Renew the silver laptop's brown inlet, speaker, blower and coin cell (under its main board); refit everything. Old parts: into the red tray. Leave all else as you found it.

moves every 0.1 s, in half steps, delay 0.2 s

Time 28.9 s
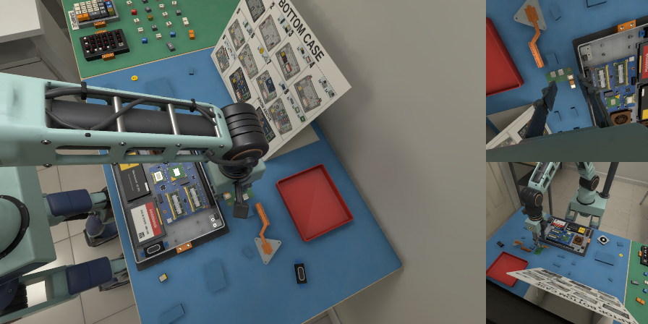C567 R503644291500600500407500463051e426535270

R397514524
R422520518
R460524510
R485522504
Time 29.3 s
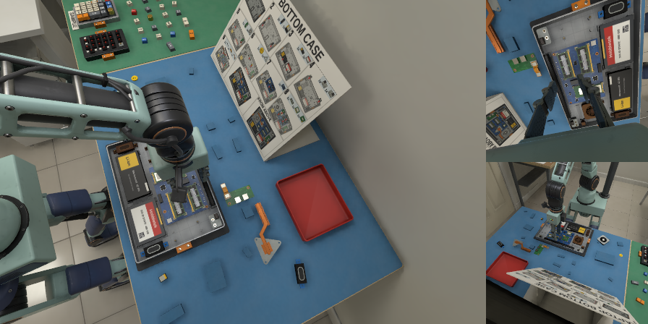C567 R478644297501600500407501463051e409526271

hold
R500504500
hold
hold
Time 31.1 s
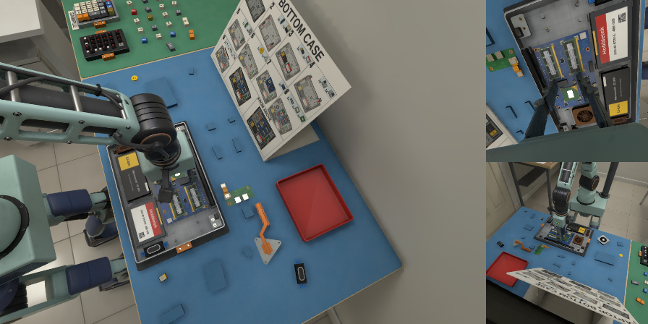C567 R472652298500600500408500462043e410526272

R500502500500500500490
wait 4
R500496500
R500490500
R502480500
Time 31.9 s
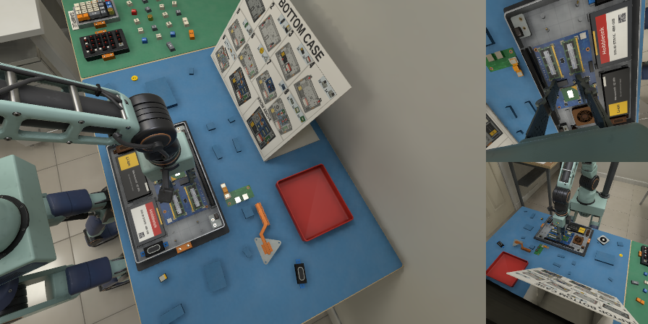C567 R472652298500600500408500462043e410526272

R500472502
R496460512
R491454529
R482466564
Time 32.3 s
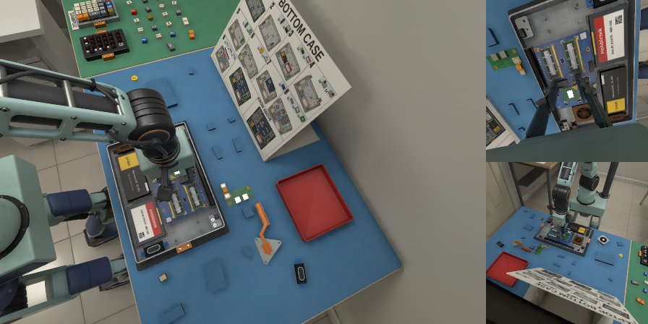C567 R472648299500600500408500462043e407525272

R475480597
R470492617500498502500
R469498621
R467500620502498500500
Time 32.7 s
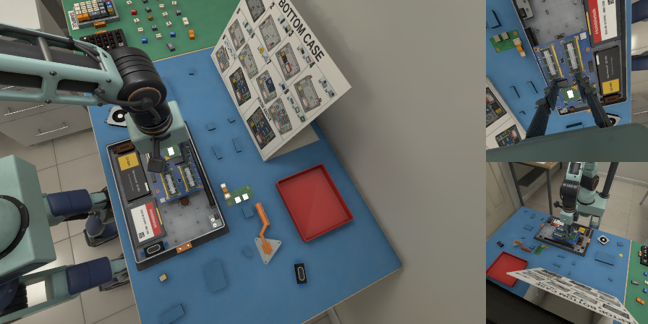C567 R469641312500600500408500462043e404524275

R467498622502496498500
R466498624
R467502620
R467516618502498500500
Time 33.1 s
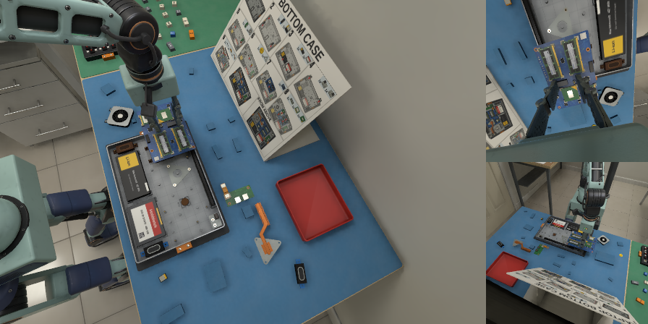C567 R462641339500600499408500460043e409527284

R472530605
R480544574
R490548539
R498538514
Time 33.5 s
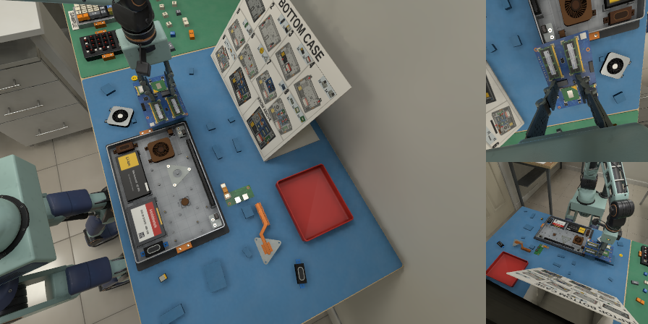C567 R455644364500600499409499459043e415534297

R500524502
R500512498500498500500
hold
hold
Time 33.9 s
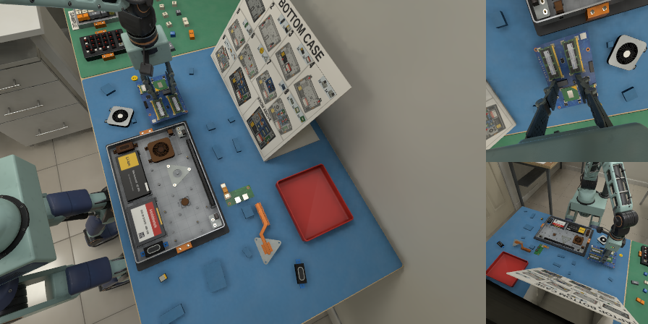C567 R454652369500600500409500459043e418538302

R500504498500500500515
R500502498500500500508
hold
R502500498
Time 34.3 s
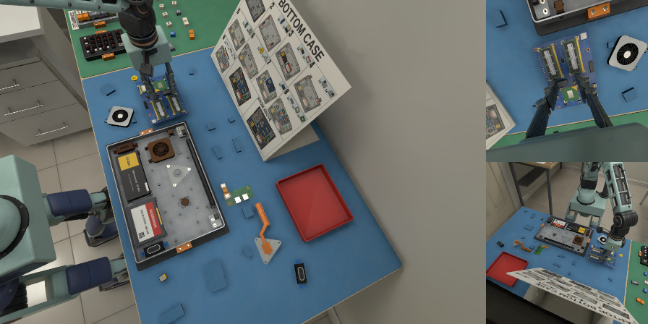C567 R454652369500600500409500458045e418538302

R500494498
R500488500
R500482500
R500480500
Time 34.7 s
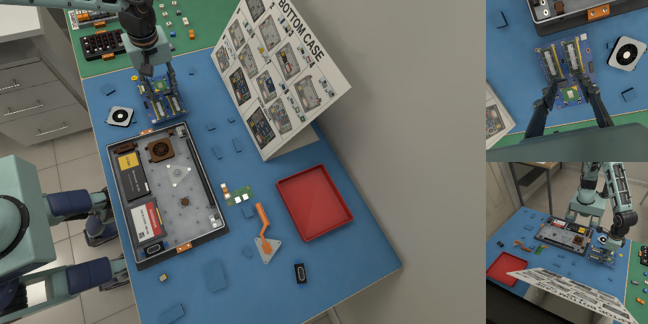C567 R454652369500600500409500458051e418537302

R500488500
R500496500
R500500500
hold
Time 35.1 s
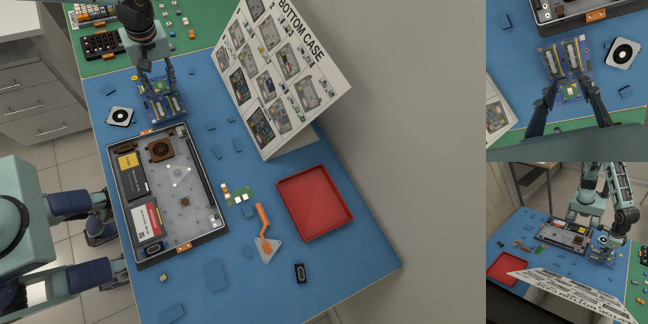C567 R454648369500600500409500458051e417536301

R500498500500500500466
R500494500
R501486496498500500500
R504480484492500497500
R509478471485502492500
R515480444474504488500
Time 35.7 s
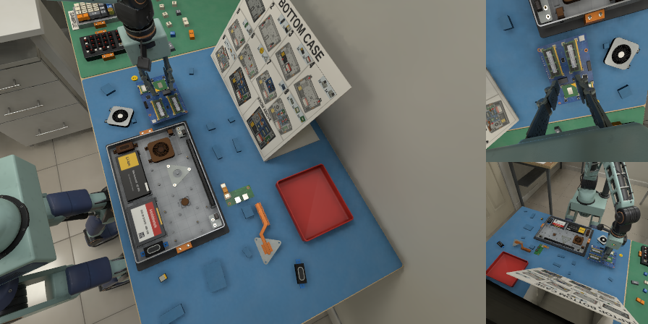C567 R454647368500600499409500458033e417536300

R521486416462504484500
R526494399454504481500
R527502395451504478500
R522514410458504481500
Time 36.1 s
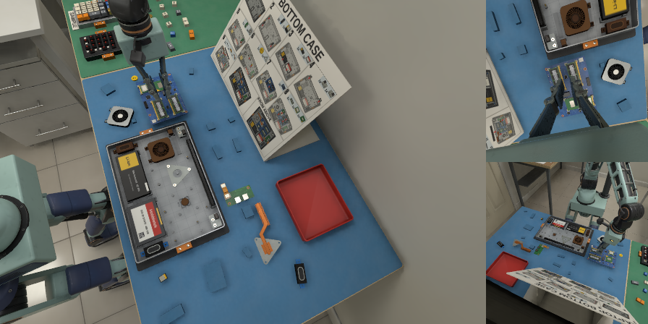C567 R456643359506599485408500460017e413534301

R517520440470502487500
R509522467481502493500
R502520490
R500512498
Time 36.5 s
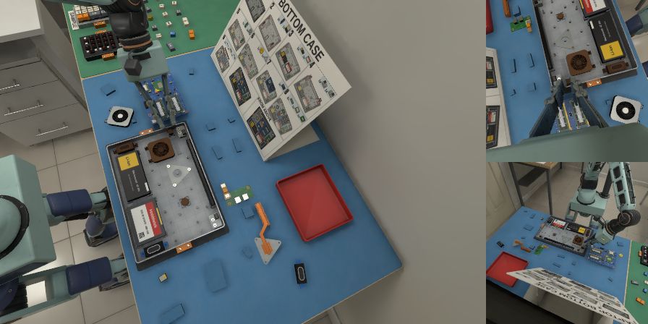C567 R462645338519586453407500462017e412536306

hold
R500500500
hold
hold
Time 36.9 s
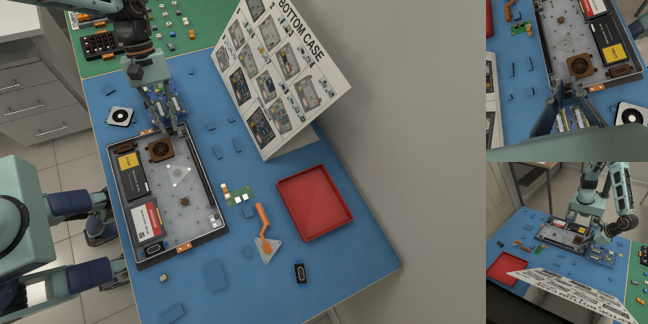C567 R462648336520585451407500463017e413538308

R498502498500498500500
R498506498
R500508498
R500508500
R500504500
hold
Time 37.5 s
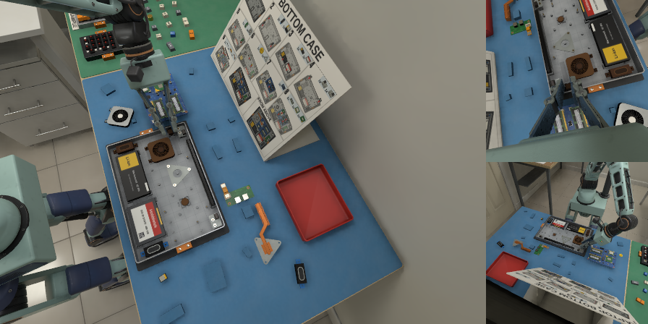C567 R462649336520585451407500462017e413538308

hold
R500504500
R500506500
R500506500
hold
